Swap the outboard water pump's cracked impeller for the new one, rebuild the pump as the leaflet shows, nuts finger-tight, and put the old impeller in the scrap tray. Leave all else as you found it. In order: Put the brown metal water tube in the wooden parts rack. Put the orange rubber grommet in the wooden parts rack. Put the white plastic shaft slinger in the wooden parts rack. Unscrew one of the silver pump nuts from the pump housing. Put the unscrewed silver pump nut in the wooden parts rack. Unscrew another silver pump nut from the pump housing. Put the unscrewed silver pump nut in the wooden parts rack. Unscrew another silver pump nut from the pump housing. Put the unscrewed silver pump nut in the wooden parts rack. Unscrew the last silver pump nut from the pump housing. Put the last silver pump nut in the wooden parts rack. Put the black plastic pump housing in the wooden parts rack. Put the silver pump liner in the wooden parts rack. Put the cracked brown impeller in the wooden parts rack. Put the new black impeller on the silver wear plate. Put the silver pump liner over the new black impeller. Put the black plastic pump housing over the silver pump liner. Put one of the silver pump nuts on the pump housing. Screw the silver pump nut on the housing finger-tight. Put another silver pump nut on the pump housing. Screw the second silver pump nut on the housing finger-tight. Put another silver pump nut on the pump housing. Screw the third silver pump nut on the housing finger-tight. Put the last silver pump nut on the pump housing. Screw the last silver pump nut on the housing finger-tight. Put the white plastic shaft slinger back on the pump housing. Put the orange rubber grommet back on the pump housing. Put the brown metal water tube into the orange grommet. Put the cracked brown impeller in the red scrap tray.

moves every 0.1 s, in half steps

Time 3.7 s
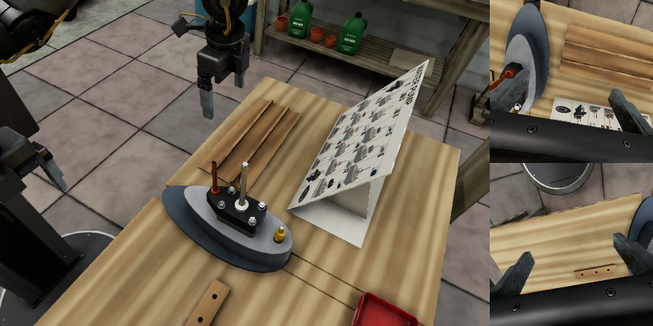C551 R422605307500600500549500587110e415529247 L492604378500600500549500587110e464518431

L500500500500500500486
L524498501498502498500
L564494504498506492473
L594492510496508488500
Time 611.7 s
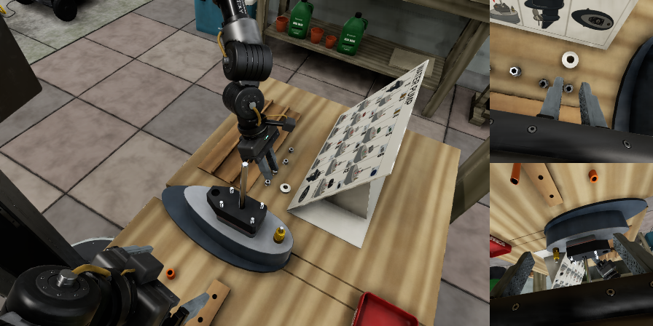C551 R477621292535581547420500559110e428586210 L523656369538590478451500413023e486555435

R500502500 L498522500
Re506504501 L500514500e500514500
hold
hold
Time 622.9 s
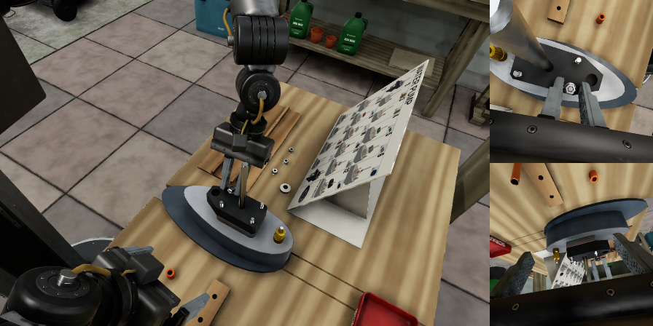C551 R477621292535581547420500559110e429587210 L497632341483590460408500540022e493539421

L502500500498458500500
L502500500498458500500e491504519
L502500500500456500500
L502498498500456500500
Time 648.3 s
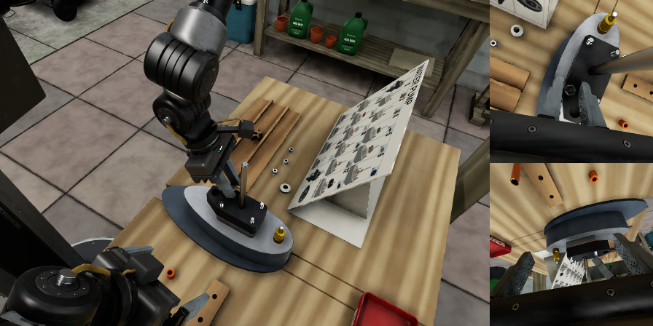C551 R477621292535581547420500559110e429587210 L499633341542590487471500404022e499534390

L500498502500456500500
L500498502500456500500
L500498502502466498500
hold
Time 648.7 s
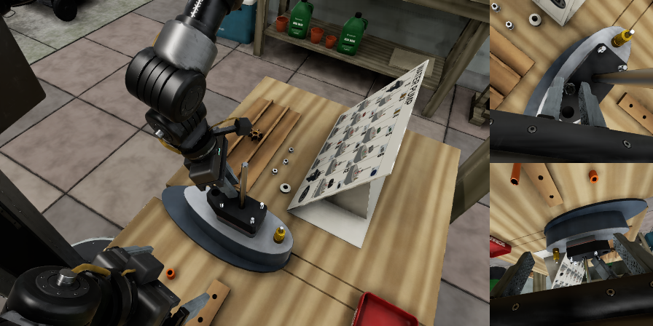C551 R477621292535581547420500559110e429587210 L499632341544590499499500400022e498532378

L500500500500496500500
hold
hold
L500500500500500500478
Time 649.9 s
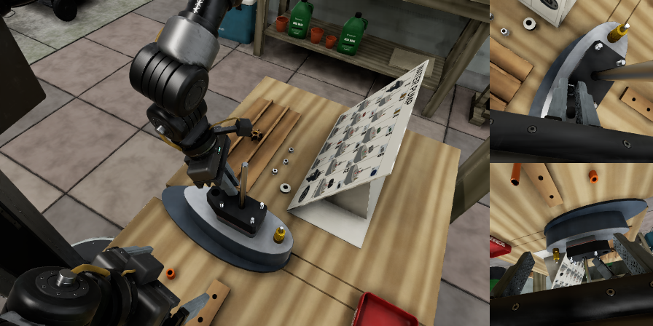C551 R477621292535581547420500559110e429587210 L499632341543590493483500402012e499532384

L498500498500542500500
L498500498500542500500
L498500498500542500500
L498500500500542502500
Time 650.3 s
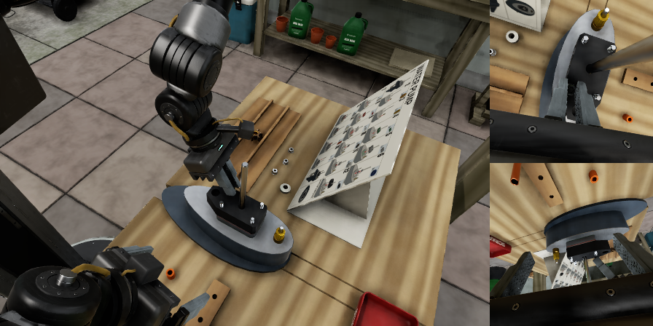C551 R477621292535581547420500559110e429587210 L499632341540590480455500411012e499536399

L496500499500544502500
L496500499500542500500e486514567
L496500499500542500500
L496500499500542500500
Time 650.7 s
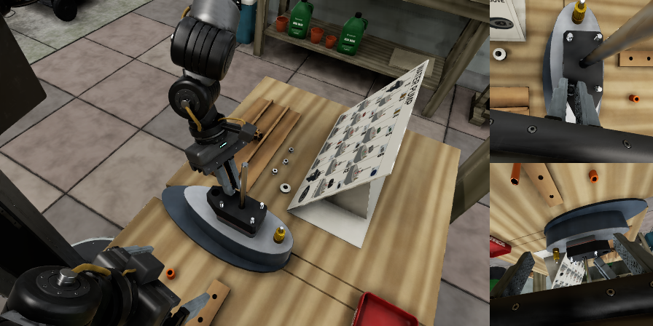C551 R477621292535581547420500559110e429587210 L499632340532590469430500428012e496540413

L496500499500544500500
L498500500500542500500
L498500500500542500500
L498502500500542500500
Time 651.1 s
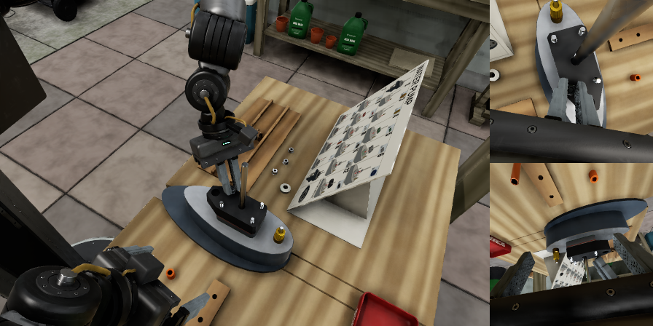C551 R477621292535581547420500559110e429587210 L498632340521590461412500452012e493542423

L498502500500542500500
L498502500502542500500e494496513
L498502500502544500500
L498502502500542498500
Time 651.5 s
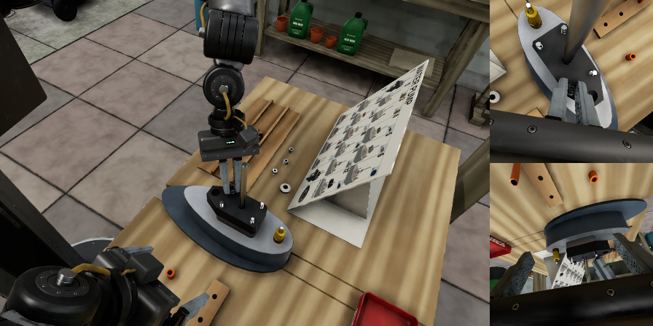C551 R477621292535581547420500559110e430588210 L498632340508590457402500481012e491543426

L498502502500542498500
L498500502500542500500
L498502502502542500500
L498502502502542500500e509488483
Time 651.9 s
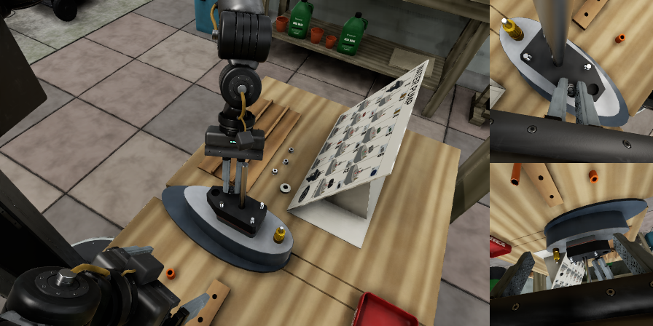C551 R477621292535581547420500559110e430587210 L498632340495590456401500510012e491542426

L498502502500542500500
L497502504500542498500
L497502504500542498500
L497500504502538500500
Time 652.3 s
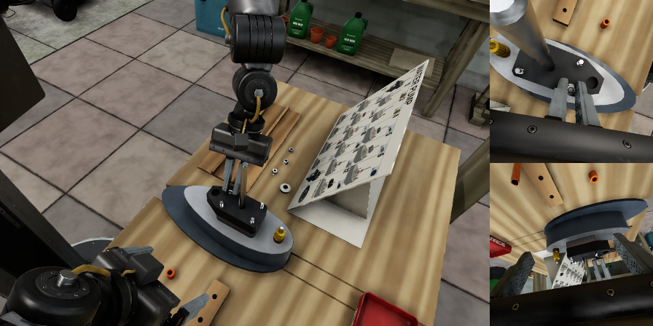C551 R477621292535581547420500559110e429587210 L497632340483590459408500539012e493541422

L500500502502524500500
hold
L500500502500502498500
hold
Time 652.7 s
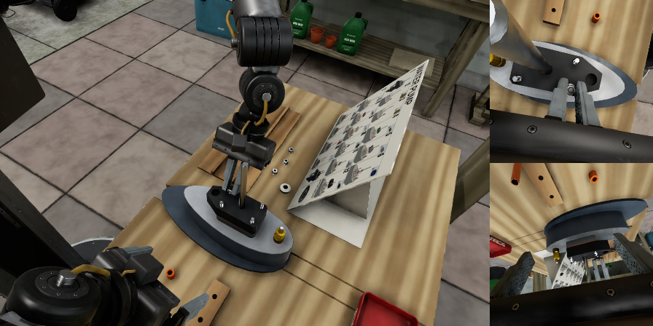C551 R477621292535581547420500559110e429587210 L497632340478590461413500549012e494540419

hold
L500500502502500500514
L500500502502500500510
hold
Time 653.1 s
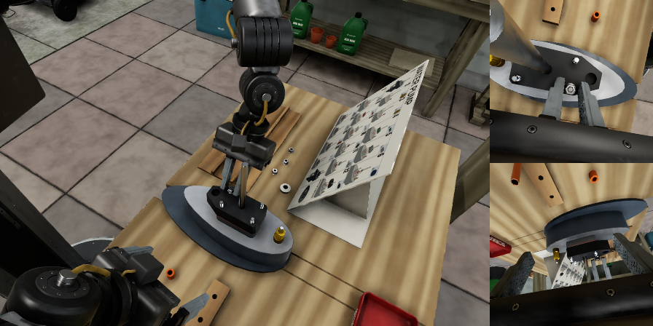C551 R477621292535581547420500559110e429587210 L497633341478590462413500549025e494540419

hold
L500500500500490500500
L502500498500474500500
L502500498500462500500
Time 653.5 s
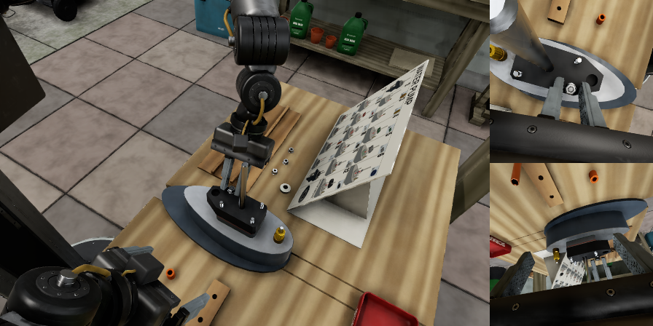C551 R477621292535581547420500559110e429587210 L497633340483590460408500539022e494540421

L502500498498458500500
L500500500498458500500e491502521
L498500500500458500500
L500498500500458500500
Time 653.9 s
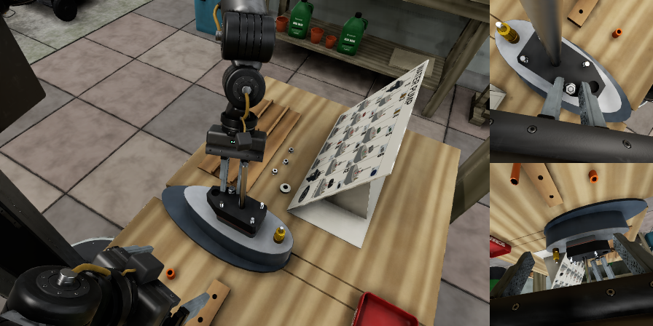C551 R477621292535581547420500559110e429587210 L498633340495590456401500511022e492541425

L502500500500458500500
L504500501500458500500
L502500500500458500500
L502500498500458500500
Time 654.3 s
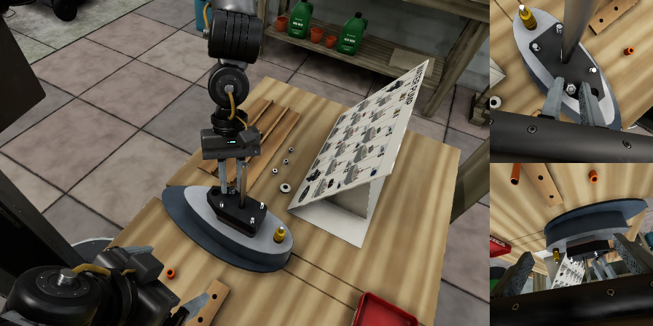C551 R477621292535581547420500559110e429587210 L498633340508590457402500481022e491543426

L502500498500458498500
L502498498500458500500
L500498498500458500500
L502498498500458500500e513488468
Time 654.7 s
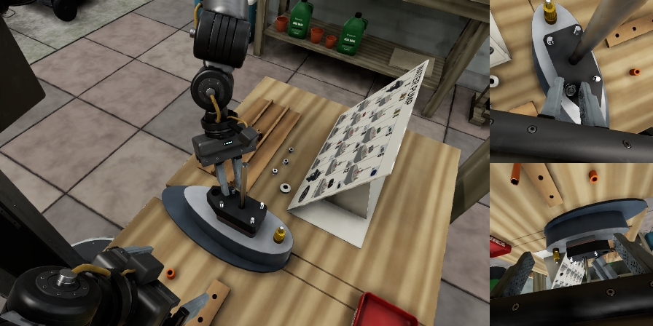C551 R477621292535581547420500559110e429587210 L498632340520590461412500453022e492543424

L500500502502458500500
L500498502500458500500
L500500502500458500500
L500500500500458500500
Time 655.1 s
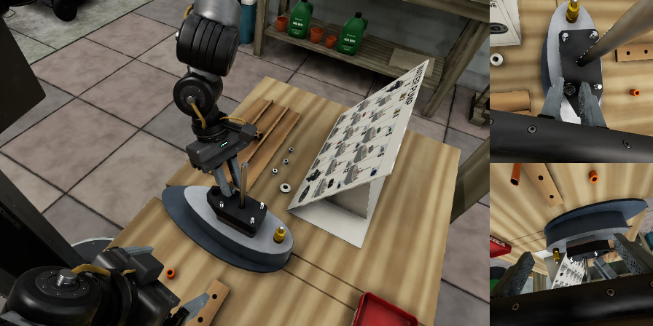C551 R477621292535581547420500559110e429587210 L499632341531590469430499429022e495541416

L500500500502458500500
L500500500502458500500
L502500500500458498500e512474419
L500502502500456498500
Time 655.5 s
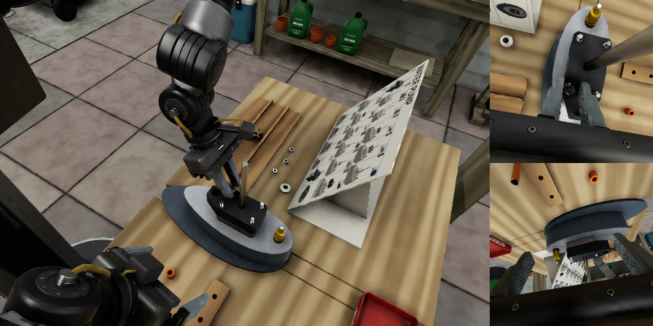C551 R477621292535581547420500559110e429587210 L499633341539590479453500412022e498537402

L502500502502456500500
L500500502502456500500
L500500502500458500500
L500500502500458500500
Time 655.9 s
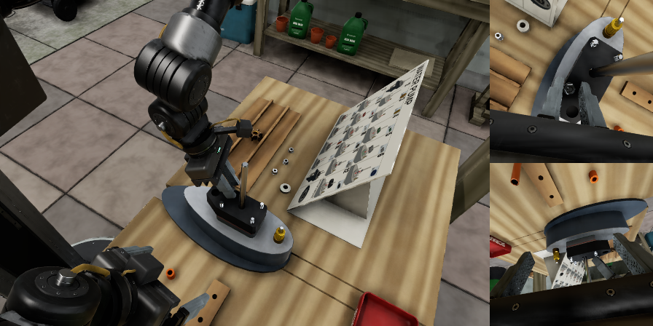C551 R477621292535581547420500559110e430587210 L499632341543590492482500402022e499533386

L501500504500456500500
L501500504500466500500
L500498502500482500500
hold
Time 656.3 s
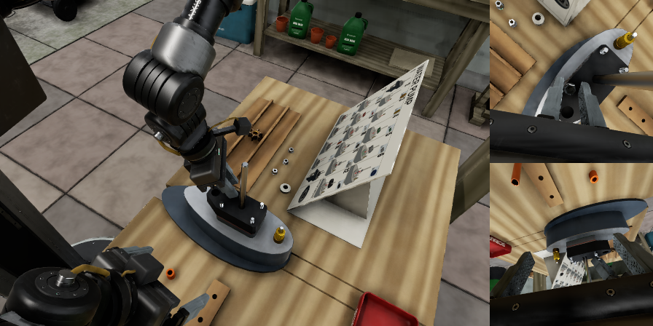C551 R477621292535581547420500559110e430587210 L499632341544590500501500400022e498532378

hold
hold
L500500500502500500478
hold
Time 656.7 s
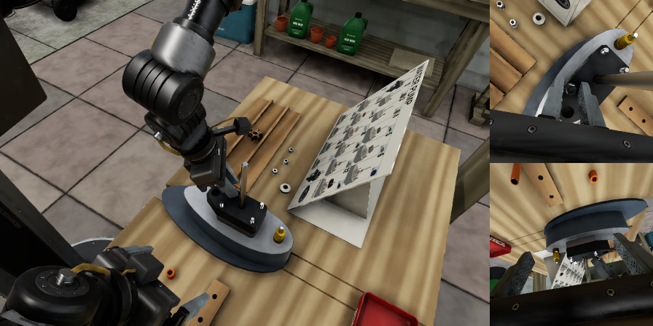C551 R477621292535581547420500559110e430587210 L499632341544590501501500400014e498532377

L500500500500500500500
L500500500
L500500500500504500500
L500500498500518500500
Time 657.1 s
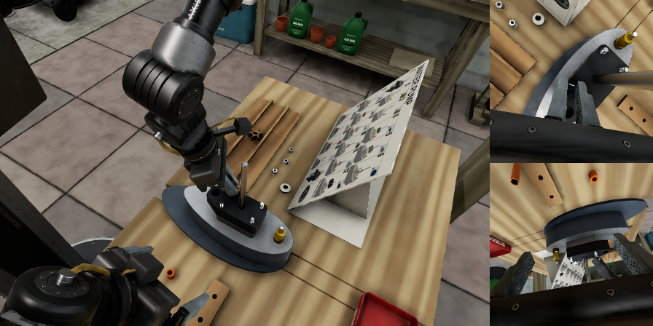C551 R477621292535581547420500559110e430587210 L499632341544590500499500400012e498532377

L500500498500532500500
L501500496500540500500
L500500498500542500500e502508563
L498500498500542500500
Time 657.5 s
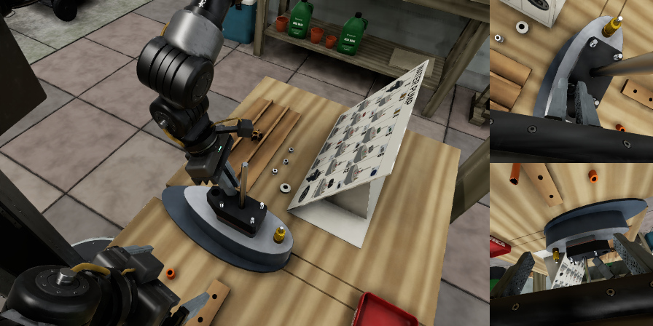C551 R477621292535581547420500559110e429587210 L499632341542590488472500404012e499533388

L498500498500542500500
L498500498500542500500
L498500500500542500500
L498500500500542500500
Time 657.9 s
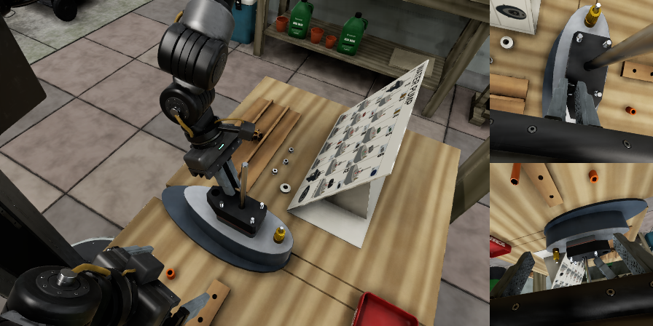C551 R477621292535581547420500559110e429587210 L499632341537590476445500417012e498537403

L498500500500542500500
L498500500500542500500
L498500500500544500500e483512556
L498500500500544500500
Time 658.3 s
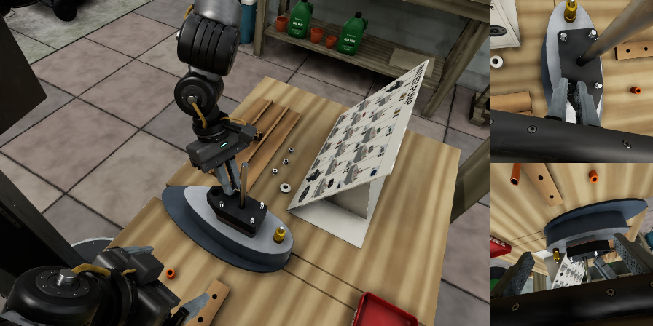C551 R477621292535581547420500559110e429587210 L499632340528590466422500437012e495541416

L498500500500542500500
L498500500500542500500
L496500499500542500500
L496500499500542500500
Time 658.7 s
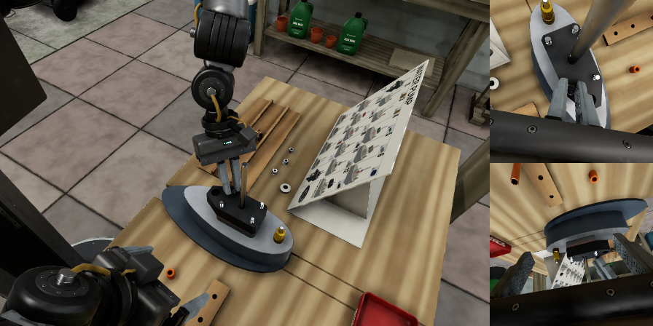C551 R477621292535581547420500559110e429587210 L498632340517590459407500462012e492543424

L496500499500542500500
L498500500500542500500e497496506
L498500500500542500500
L498500500500542500500
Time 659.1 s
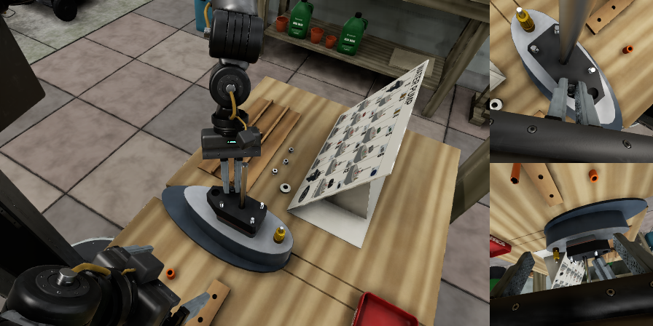C551 R477621292535581547420500559110e429587210 L498632340504590456400500491012e491543426

L498502500500542500500
L498500502500542500500
L498500502500542500500
L498500502500542498500
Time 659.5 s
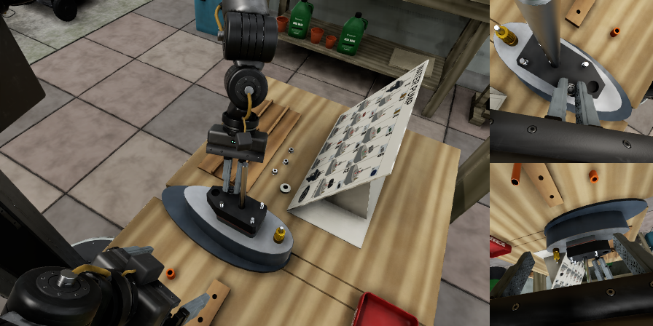C551 R477621292535581547420500559110e429587210 L498632340490590457402500521012e492542425

L498502502500542498500
L498502502500542498500
L498502502502538500500
L498502502502524500500
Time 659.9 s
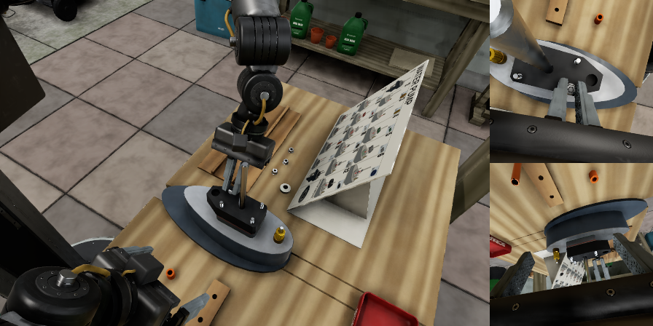C551 R477621292535581547420500559110e429587210 L497632340479590461412500548012e494541421

hold
L500502502
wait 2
L500502502500500500515
L500502502500500500510
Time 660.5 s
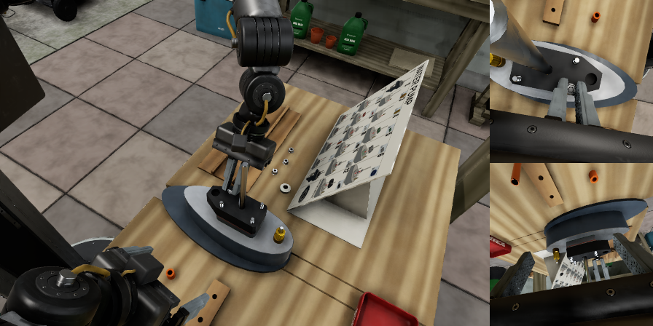C551 R477621292535581547420500559110e429587210 L497632340478590462413500550012e494540419

hold
hold
hold
hold
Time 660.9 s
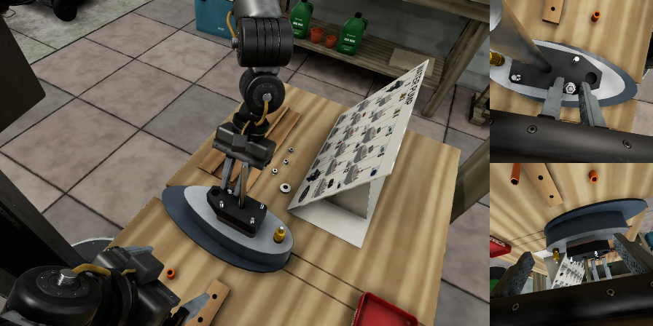C551 R477621292535581547420500559110e429587210 L497633341478590462413500549022e494540420

L500498498500490500500
L500498498500474500500
L500498500500462500500
L500500500500460500500
